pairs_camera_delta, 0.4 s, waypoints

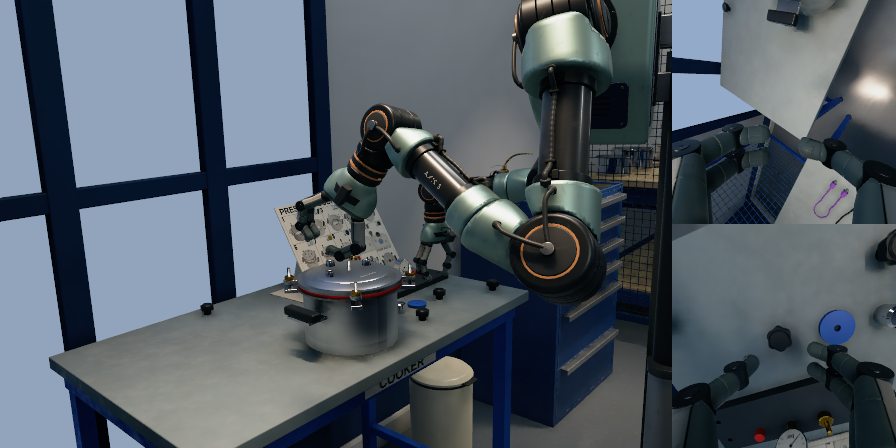R 278 136 1659, 5 98 20, -87 14 -48, 49, tips 0 -34 145, 12 32 146, -12 31 146. L -29 37 994, -48 76 44, 74 62 -27, 25, tips 0 22 130, 12 -20 131, -12 -20 130. Base. Camera 556, -4 -98 -20

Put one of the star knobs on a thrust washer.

R: position x=+13 y=+48 z=+7 rotation rx=-0.1 ry=-0.1 rz=+0.4 grip=+2 thumb thumb_x=+0 thumb_y=+0 thumb_z=+0 index index_x=+0 index_y=+2 index_z=+0 middle middle_x=+0 middle_y=+2 middle_z=+0 | L: position x=+0 y=+0 z=+0 thumb thumb_x=+0 thumb_y=+1 thumb_z=+0 index index_x=+0 index_y=+0 index_z=+0 middle middle_x=+0 middle_y=+0 middle_z=+0 | base forward=+0 left=+0 turn_left=+0.0
